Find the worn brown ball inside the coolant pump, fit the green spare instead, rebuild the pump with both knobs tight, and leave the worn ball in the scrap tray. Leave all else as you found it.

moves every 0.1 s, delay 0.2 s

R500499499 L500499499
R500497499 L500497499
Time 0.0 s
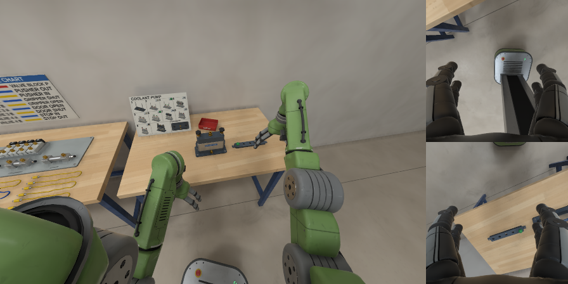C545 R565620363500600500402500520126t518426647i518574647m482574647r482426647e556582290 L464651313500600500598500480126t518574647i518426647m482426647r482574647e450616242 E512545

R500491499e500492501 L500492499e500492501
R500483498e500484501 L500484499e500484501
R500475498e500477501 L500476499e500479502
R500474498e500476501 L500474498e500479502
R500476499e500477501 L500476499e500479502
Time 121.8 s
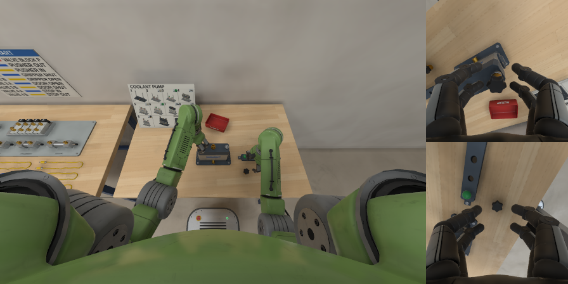C560 R553679321500600500535500406048t518468646i518532647m482532647r482468647e547632245 L476667340501600500418500557047t518532647i518468647m482468647r482532647e454619267 E500560

L497500507501550500500
L498499507501550500500
L499499507500550500500e501487507
L501498507500550501500
L503499506501550500500e503496508
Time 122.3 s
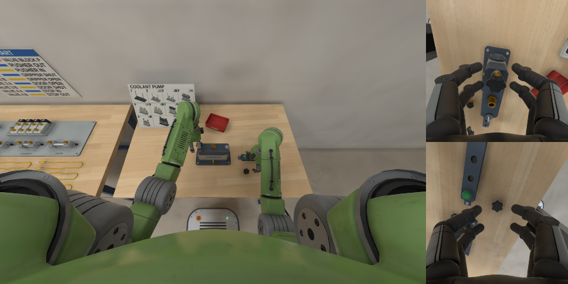C560 R553679321500600500535500406048t518468646i518532647m482532647r482468647e547632245 L474667343501600500495500600047t518532647i518468647m482468647r482532647e454615270 E500560

L504499506501550500500
L504499504500550500500
L506498502500549500500e503498505
L506500501500545500500
L505500501500539499500
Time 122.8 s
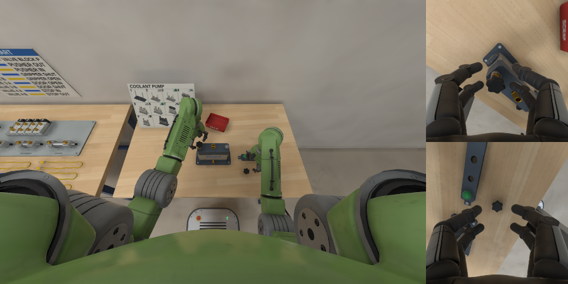C560 R553678321500600500535500406048t518468646i518532647m482532647r482468647e547632245 L476666347501600499577500563047t518532647i518468647m482468647r482532647e456610274 E500560

L504499500500530499500
L503499499501520500500
L502499499501511500500
Lt500497500i500503500m500502500r500497500
Lt500491500i500508500m500508500r500492500
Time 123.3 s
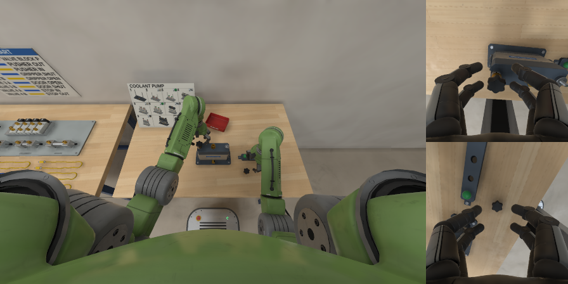C560 R552678320500600500535500406048t518468646i518532647m482532647r482468647e547632245 L479666348500600499600500504047t518532647i518468647m482468647r482532647e457608275 E500560

Lt500488500i500512500m500512500r500488500
Lt500494500i500506500m500511500r500494500
Lt500496500i500506500m500501500r500494500
Lt500495498i500507498m500508498r500492498
L500500499t500488495i500516494m500517493r500482493
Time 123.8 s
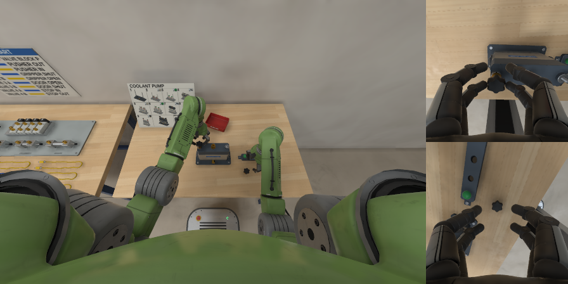C560 R553678321500600500535500406048t518468646i518532647m482532647r482468647e547632245 L479666348500600499600500501027t518521647i518477647m482475647r482524647e457608275 E500560

Lt500485493i500521490m500525490r500475489
Lt500490496i500514494m500523492r500478491
Lt500509504i500489505m500505500r500497500
Lm500506500
Lm500507500r500495500
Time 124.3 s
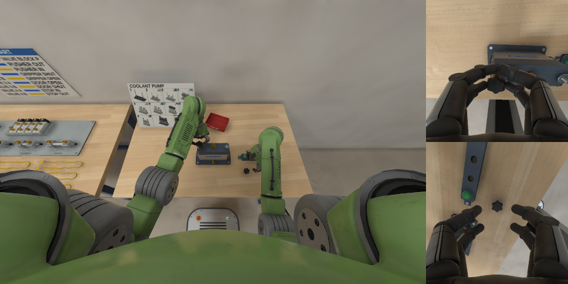C560 R552678321500600500535500406048t518468646i518532647m482532647r482468647e547632245 L479666348500600499600500501000t518508642i518495640m482476646r482522646e457608275 E500560

Lm500509499
Lm500510499r500493499
L499500499500496500500m500511498r500492498
L499500499500491500500m500511497r500491498
L498500499500484500500m500512497r500490498
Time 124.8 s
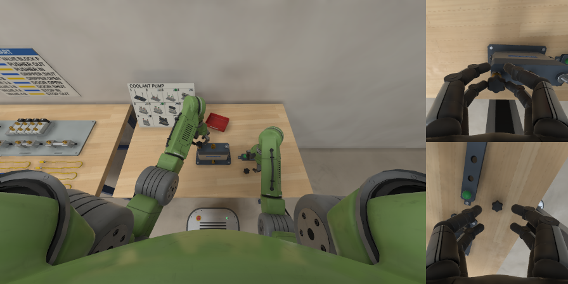C560 R553678321500600500535500406048t518468646i518532647m482532647r482468647e547632245 L479666348500600499600500501021t518518646i518482646m482476648r482523648e457608275 E500560

L497500499500478500500m500513496r500489497
L496500498500472500500m500514496r500489497
L496500498500468500500m500515495r500488496
L496500497500466500500m500516495
L496499496501465500500r500487496
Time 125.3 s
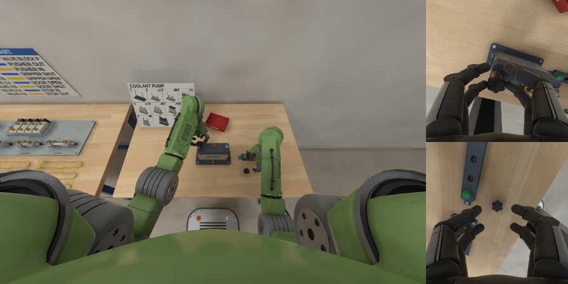C560 R553678321500600500535500406048t518468646i518532647m482532647r482468647e547632245 L477666348500600499594500533021t518519646i518481646m482476648r482523648e456609275 E500560

L496499495501464500500m500518494r500487496
L497500495500464500500r500486496
L498500494500464500500m500519493r500485495
L499500494500464500500m500520493
L499499494500464500500m500520493r500484495
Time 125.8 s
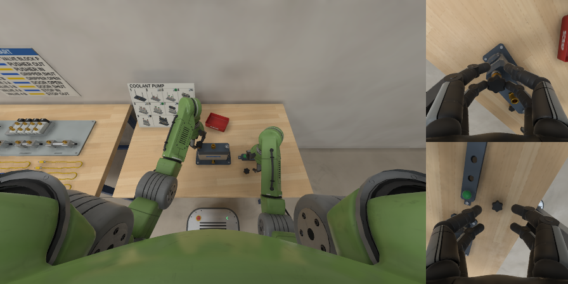C560 R553678321500600500535500406048t518468646i518532647m482532647r482468647e547632245 L475666346501600500555500583021t518519646i518481646m482476648r482523648e455613272 E500560

L500499494500465500500m500521493r500483494
L500499494500465500500m500522492
L501499494500465500500r500482494
L502499494500464500500m500523491r500481493
L503499494500464500500m500524491r500480493e500503497
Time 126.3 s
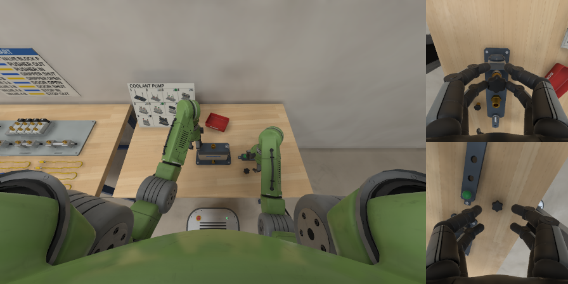C560 R553678321500600500535500406048t518468646i518532647m482532647r482468647e547632245 L474666343501600501493500600021t518519646i518481646m482477647r482523647e455617270 E500560

L503499495500464500500m500524491
L504498496500465500500m500525491r500479493
L504499496500465500500r500478492
L504499496500465500500m500526490
L505499497500464500500r500477491
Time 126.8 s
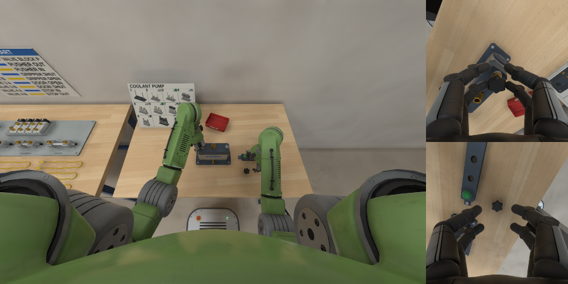C560 R553678321500600500535500406048t518468646i518532647m482532647r482468647e547632245 L475666340500600501434500575021t518519646i518481646m482477647r482523647e454620268 E500560

L505499497500465500500m500527489r500476491
L505499498500465500500m500528489
L505499498500465500500r500475490
L505499499500465500500m500529488r500474490
L505499500500464500500
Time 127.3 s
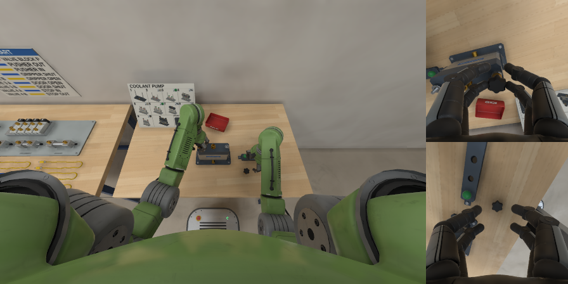C560 R553678321500600500535500406048t518468646i518532647m482532647r482468647e547632245 L478666339499600501402499519021t518519646i518481646m482477647r482523647e455624268 E500560

L505499500500464500500m500530488r500473489
L505499501501465500500r500472489
L504500502501465500500m500531487e502499503
L504499503500465499500r500471488
L503499504500465499500m500532486
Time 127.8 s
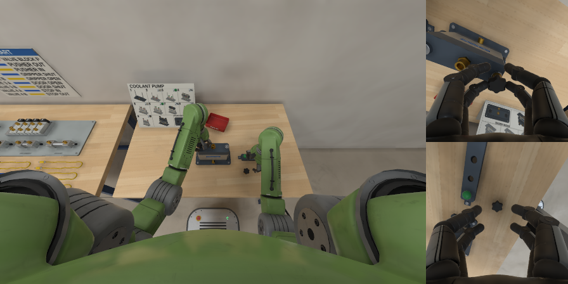C560 R552678321500600500535500406048t518468646i518532647m482532647r482468647e546632245 L481666339499600501411499455021t518519646i518481646m482478647r482523647e457627270 E500560

L503499505500464500500r500470487e502499506
L502499505500464500500r500469487
L501498504501465500500m500532485r500468486e501498504
L500499504501465500500m500533485r500467486
L500499505501465500500
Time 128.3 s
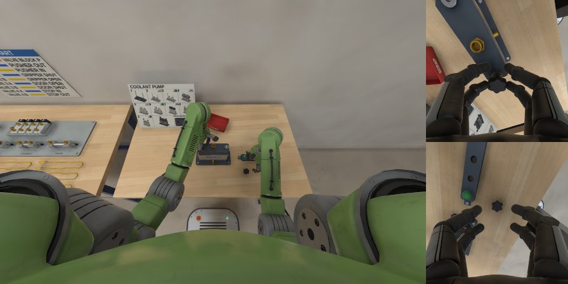C560 R552679321500600500535500406048t518468646i518532647m482532647r482468647e546632245 L483667342499600499457499410021t518519646i518481646m482478647r482523647e458627273 E500560

L500499505500465500500m500534485r500466485
L499498504500466500500m500534484
L499498504501469500500r500465484
L498498503501474500500m500535483r500464483
L499498501500481500500
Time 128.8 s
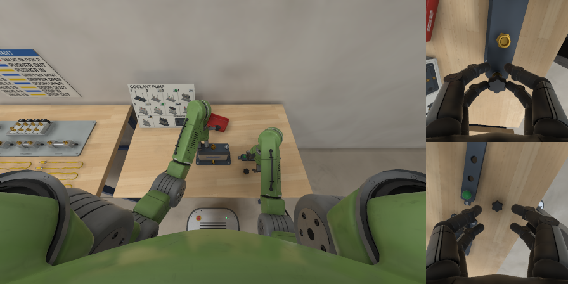C560 R553679321500600500535500406048t518468646i518532647m482532647r482468647e547632245 L483667345499600499520499402021t518519646i518481646m482478647r482523647e459628276 E500560

L499499501500487500500m500536483r500463483
L499499500500493500500r500463482
Lm500536482r500462481
Lm500537482r500461481
hold
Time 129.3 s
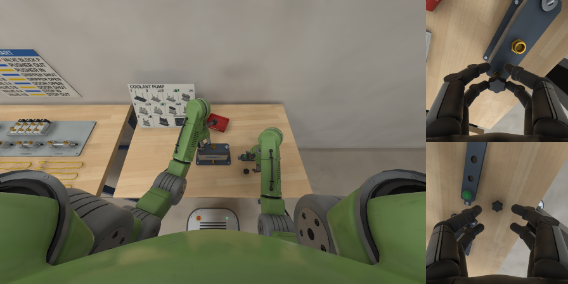C560 R553679320500600500535500406048t518468646i518532647m482532647r482468647e547632245 L483667346499600499551499414021t518519646i518481646m482478647r482523647e459629277 E500560

Lt500503500i500497500m500535482r500463481
Lt500509500i500491500m500529484r500469483
Lt500513500i500487500m500524486r500474486
L500498499m500522487r500476487
Lm500520489r500478489
L500497499501499500500m500519491r500479490
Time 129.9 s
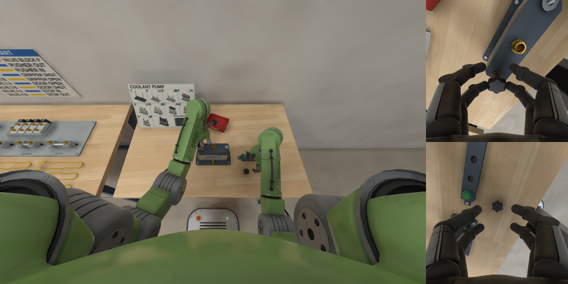C560 R552679320500600500535500406048t518468646i518532647m482532647r482468647e547632245 L483667346499600499550499414041t518529647i518472647m482478645r482523646e459630277 E500560

Lm500518492r500481491
Lm500516493r500483492
L500496499500501500500m500515494r500484493
L500497499500506500500m500513494r500486494
L501497498500513501500m500512495r500487494
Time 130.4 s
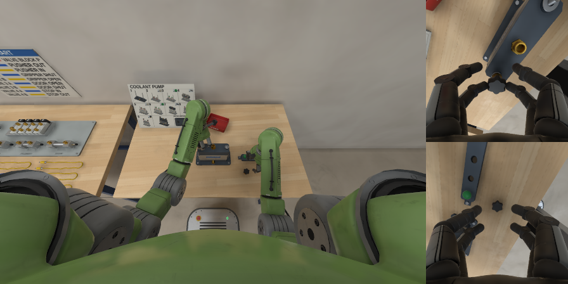C560 R553679320500600500535500406048t518468646i518532647m482532647r482468647e547632245 L483667346500600499551500414048t518532646i518468646m482477645r482523645e459630277 E500560

L501497496500524501500m500510496r500488495
L501498494500533500500m500508497r500489496
L501498492500541500500m500506498r500490497
L500499492500547501500m500504498r500492497e498490492
L498500492500550501500m500503499r500493498
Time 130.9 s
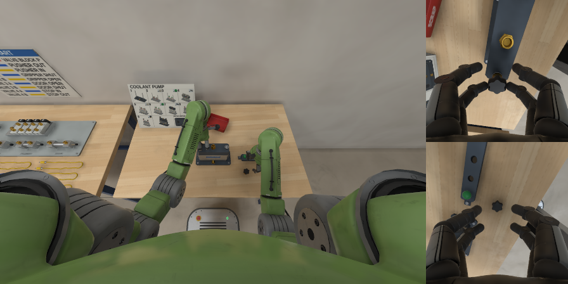C560 R552679320500600500535500406048t518468646i518532647m482532647r482468647e547632245 L483667344500600500513500401048t518532646i518468646m482477644r482524645e459629275 E500560

L496500492500550501500m500501500r500494499
L495499493500550500500m500500501r500496499
L494498494499550500500m500498501r500497499
L493499495499550501500m500497501r500498500
L492500496500550501500m500496501r500499500
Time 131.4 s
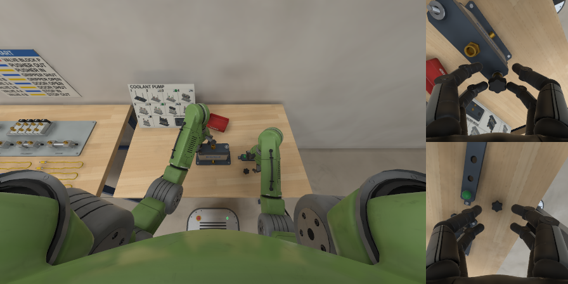C560 R552679321500600500535500406048t518468646i518532647m482532647r482468647e547632245 L482667341500600501429500429048t518532646i518468646m482476645r482525645e457626271 E500560

L492500497500550500500m500494501r500500501
L492501497500550500500m500495501r500501500
L492501499500550500500m500496501r500502501e497489497
L492500501500550500500r500503500
L492500503500550500500r500504501
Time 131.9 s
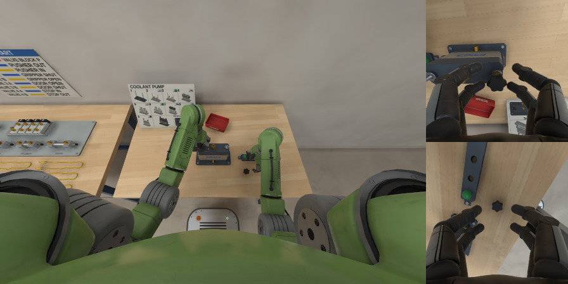C560 R553679321500600500535500406048t518468646i518532647m482532647r482468647e547632245 L478667339500600501401500514048t518532646i518468646m482470646r482527646e455622267 E500560

L493500503500549501500r500504501
L494499504500549501500
L495500505500550500500
L497500505500550500500r500501500
L498499506501550500500
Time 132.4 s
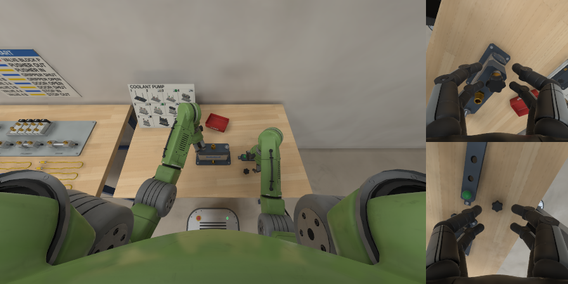C560 R553679321500600500535500406048t518468646i518532647m482532647r482468647e547632245 L475667341500600500451500587048t518532646i518468646m482468647r482531647e454617268 E500560

L500498507501550500500
L501499508500550500500
L503500507500550500500
L504500506500550500500
L505499505501550500500e503498506
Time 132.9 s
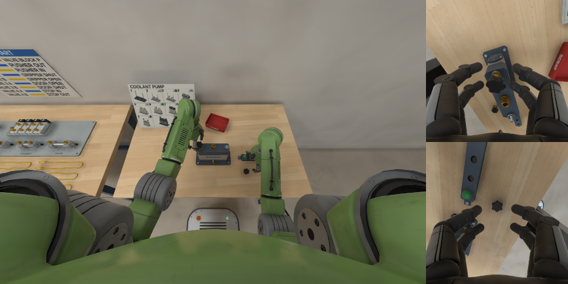C560 R553679321500600500535500406048t518468646i518532647m482532647r482468647e547632245 L474667346501600499541500591048t518532646i518468646m482468647r482532647e455612271 E500560

L506498503501549499500
L506499501500545499500
L505499501500539500500
L504499500500530500500
L503499500500521500500e501503501
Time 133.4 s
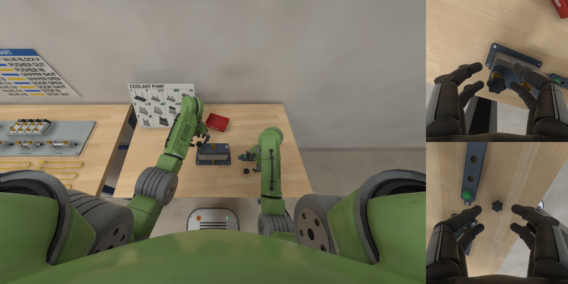C560 R553678321500600500535500406048t518468646i518532647m482532647r482468647e547632245 L477666348501600499596500527048t518532646i518468646m482468647r482532647e456609274 E500560

L501499499501511500500
Lt500498500i500502500m500503500r500497500
Lt500492500i500508500m500508500r500492500
Lt500488500i500512500m500512500r500487500
Lt500497500i500503500m500503499r500496499
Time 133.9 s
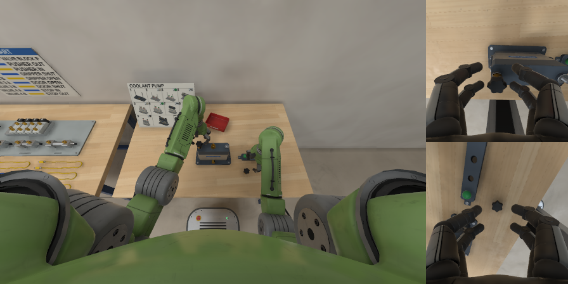C560 R552677320500600500535500406048t518468646i518532647m482532647r482468647e547632245 L478665348500600499600500501046t518531646i518469647m482470647r482531647e457608275 E500560

Lt500492497i500514496m500515495r500485495
Lt500484493i500525489m500528488r500471488
Lt500475489i500535482m500539480r500460480
Lt500482492i500525487
Lt500492496i500511495m500537482r500463481
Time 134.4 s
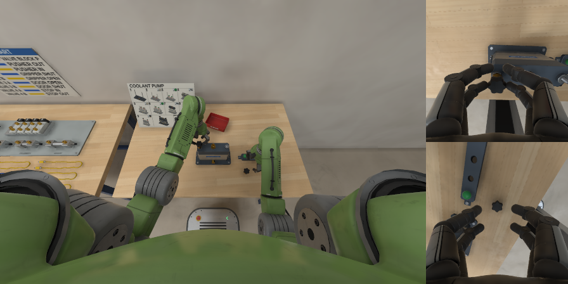C560 R552677321500600500535500406048t518468646i518532647m482532647r482468647e547632245 L478665348500600499600500501003t518512642i518493640m482477646r482524646e457608275 E500560

Lt500495497i500507497m500534484r500466484
Lt500496498i500505498m500531486r500468486
Lt500498499i500503499m500529488r500470488
Li500502499m500528488r500471488
Lt500498500m500527489r500472489
Lt500498499i500501499r500473489
Li500501500m500526490
L499499499500496500500t500499499i500501500m500525490r500474490
L498499500500491500500i500500501r500475490
L497499500500485500500
L496498499500479500500i500501500r500474490
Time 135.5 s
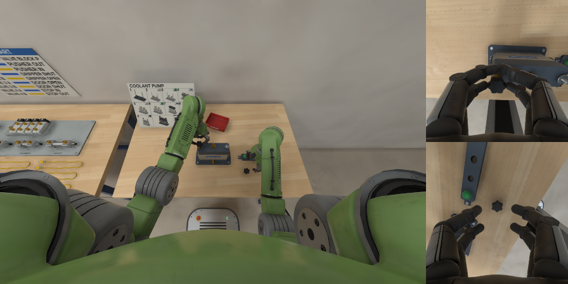C560 R552677321500600500535500406048t518468646i518532647m482532647r482468647e547632245 L478665348500600499600500504000t518510641i518497639m482477646r482524646e457608275 E500560

L496498498500472500500i500502499
L496498498500467500500
L496498497500465500500
L497498496500465500500m500526490
L497498495500465500500
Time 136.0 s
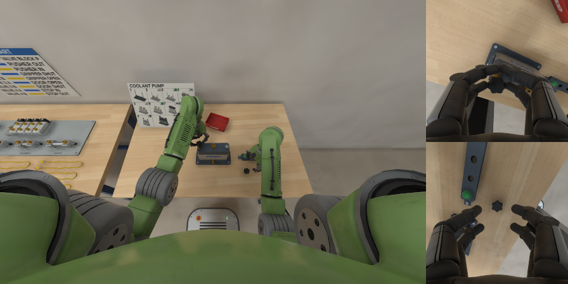C560 R553677321500600500535500406048t518468646i518532647m482532647r482468647e547632245 L477665348501600499589500545000t518510641i518497639m482476646r482524646e456610274 E500560

L497498495500464500500
L497498495500464500500
L498498494500464500500
L499498494500464500500
L500498494500464499500
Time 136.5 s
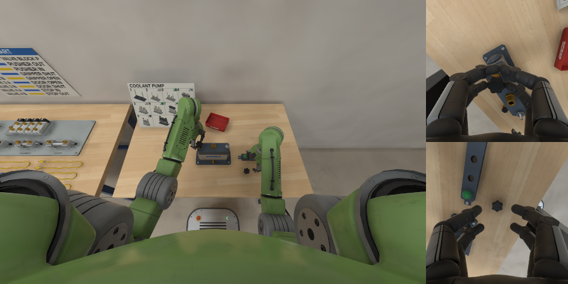C560 R553677321500600500535500406048t518468646i518532647m482532647r482468647e547632245 L475665346501600500544500590000t518510641i518497639m482476646r482523646e455614272 E500560

L500498495500465499500
L501498495500465500500
L502498495500464500500
L503498495500464500500
L504498495500464500500
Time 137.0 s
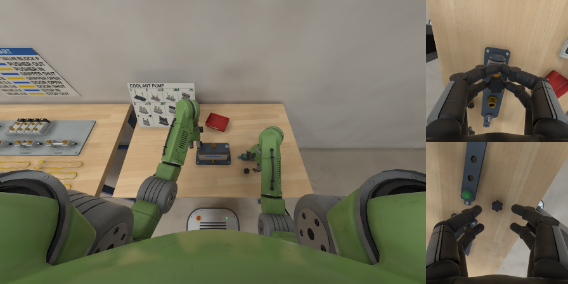C560 R553677321500600500535500406048t518468646i518532647m482532647r482468647e547632245 L474665343501600500481500598000t518510641i518497639m482475646r482523646e455618270 E500560

L504498496500464500500i500501500
L504497497500464500500
L505497497501464500500r500476490e501502499
L505498498501464500500
L505498499501465500500t500499500m500526490
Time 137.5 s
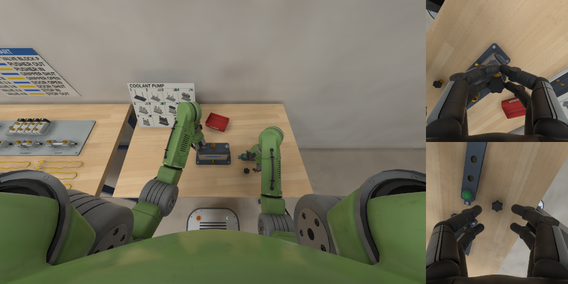C560 R553677321500600500535500406048t518468646i518532647m482532647r482468647e547632246 L476665340500600500424500565000t518510641i518497639m482475646r482523646e455622269 E500560

L506498500500465500500
L506498500500464500500i500500499
L506498501501464500500t500499500i500500499m500525491r500477491
L506498502501464500500t500500499i500499500m500524491r500478491
L505498503500464500500t500500499e503500504
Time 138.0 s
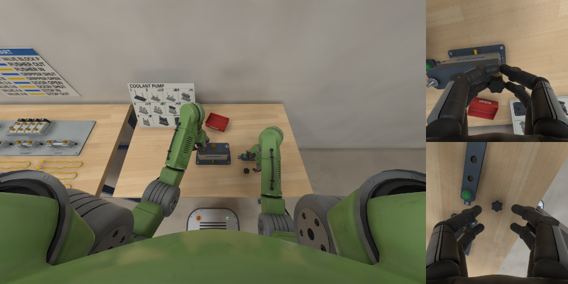C560 R553678321500600500535500406048t518468646i518532647m482532647r482468647e547632246 L478665339500600500400500506000t518510642i518497639m482475646r482523646e455624269 E500560

L504498503500465500500m500525491r500477491
L504498504501465500500t500497499i500504498m500529488r500472488e503499504
L504498505501464500500t500494498i500508497m500532486r500469486
L503498505501464500500i500508496m500533485r500468485
L502498505501464501500i500506497m500531486r500469486e502497505
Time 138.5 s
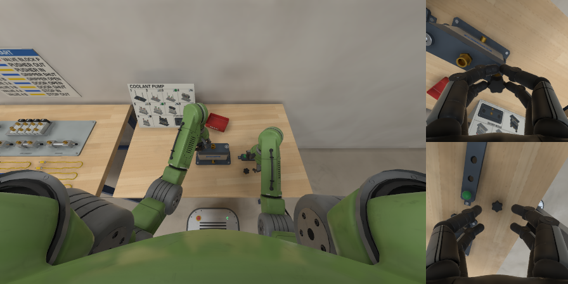C560 R552678321500600500535500406048t518468646i518532647m482532647r482468647e546632246 L481666340499600500417499444000t518510641i518496639m482476646r482524646e456626271 E500560

L501498505500465501500t500498499i500503499m500528488r500472488
L500498506500465500500t500499500i500501500m500526490r500474490e502496505
L499498506501464500500t500501500i500499500m500525490r500475490
L498498505501464500500i500499500m500523491r500476491
L498498505501465500500i500498500r500477491
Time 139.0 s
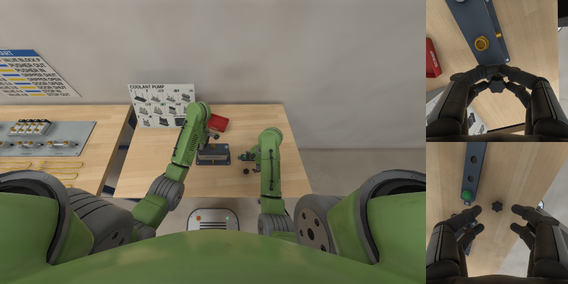C560 R552679321500600500535500406048t518468646i518532647m482532647r482468647e546632245 L483667342499600499469499405000t518510641i518497639m482477646r482524646e458626273 E500560

L498498505501466500500t500499500i500501500m500524491r500475491
L497498504500469501500t500497499i500504499m500527489r500472489
L497498503500473501500t500496498i500506497m500529487r500470487
L497498501500480500500i500504498m500528488r500471488
L497498500501486500500t500499499i500501499m500526489r500473489
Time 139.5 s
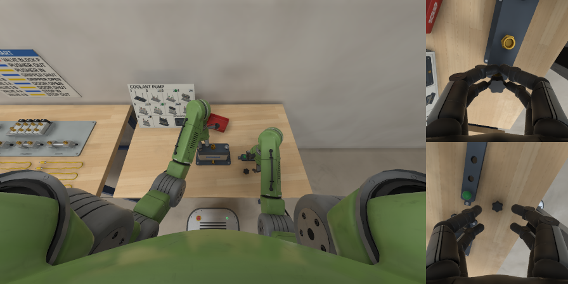C560 R552679320500600500535500406048t518468646i518532647m482532647r482468647e546632245 L483667345499600499530499405000t518510642i518496639m482477646r482524646e459628276 E500560

L498498499i500501500m500525490r500474490
L498498499500497501500t500499500i500501500r500475490
Lt500498499i500502499m500527489r500473489
L498498498500500500500t500497499i500503498r500472488
Lt500498499r500473489
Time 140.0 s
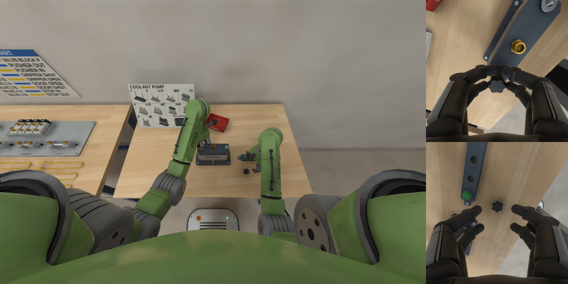C560 R552679320500600500535500406048t518468646i518532647m482532647r482468647e546632244 L483666346499600499551500414000t518510641i518497639m482477646r482524646e459629277 E500560

Li500502499m500526489
Lt500503501i500496502m500520493r500480493
Lt500513504i500483506m500505498r500494498
Lt500520505i500473507m500493500r500506500
Lt500518504i500476505m500492500r500508500
Lm500491500r500508500
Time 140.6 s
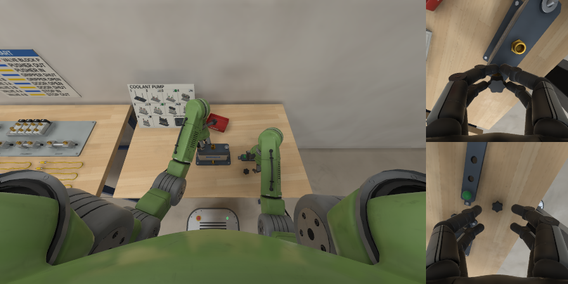C560 R552679320500600500535500406048t518468646i518532647m482532647r482468647e546632244 L482666345500600499551499414006t518514643i518492641m482476646r482524646e459629276 E500560

L500500499m500495500r500505500
Lm500499500r500501500
L500500499500501500500
L501499498500506500500
L501499497500513500500
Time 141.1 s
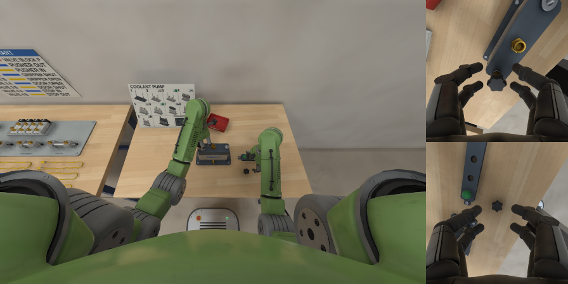C560 R553679321500600500535500406048t518468646i518532647m482532647r482468647e547632245 L483666346499600499551500414047t518532647i518469646m482467646r482533646e459629277 E500560

L501500495500524500500
L500501494500533500500
L500500494500541500500e498493493
L500499493500546500500
L499499492500549500500
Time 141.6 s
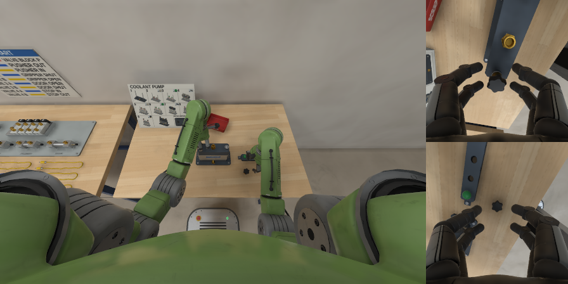C560 R552679321500600500535500406048t518468646i518532647m482532647r482468647e547632245 L483666344499600499520500402047t518532647i518468646m482468646r482532646e459628276 E500560

L497500491500550500500
L495500492500550500500
L494499494500550500500
L493499495500550500500
L493500495500549500500
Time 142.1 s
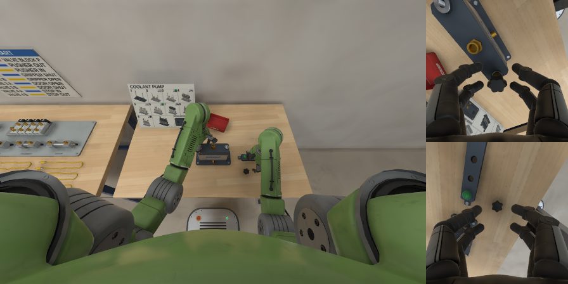C560 R552679321500600500535500406048t518468646i518532647m482532647r482468647e547632245 L482666341499600500436500423047t518532647i518468646m482468646r482532646e457625271 E500560

L493500497500549500500e496489494
L493500498500550500500
L492499500500550500500
L492499501500550500500
L493499503500550501500
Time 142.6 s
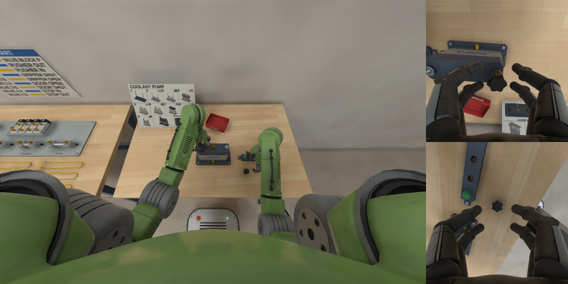C560 R553679321500600500535500406048t518468646i518532647m482532647r482468647e547632245 L479667339500600501400500505047t518532647i518468646m482468646r482532646e455621267 E500560

L494499504500550500500
L495499505500549500500
L496499505501549500500
L497498506501550500500
L497499506500550500500
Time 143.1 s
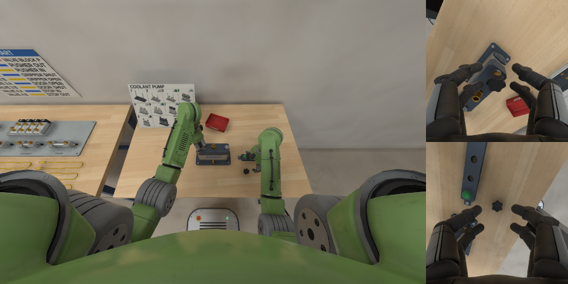C560 R553679321500600500535500406048t518468646i518532647m482532647r482468647e547632245 L475666341501600500444500583047t518532647i518468646m482468646r482532646e454616268 E500560

L499499506500550500500
L501499507501550500500
L502500506501550500500
L503499505500550500500e502500507
L504500504500550500500
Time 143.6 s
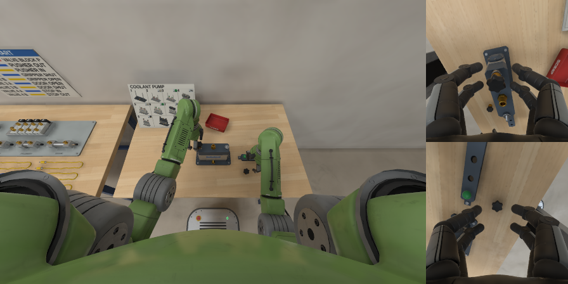C560 R553679321500600500535500406048t518468646i518532647m482532647r482468647e547632245 L474666345501600500532500595047t518532647i518468646m482468646r482532646e455611271 E500560

L505500503500549500500
L506499502500545500500e503498504
L506500501501540499500
L505499500501530499500
L503499499500520500500
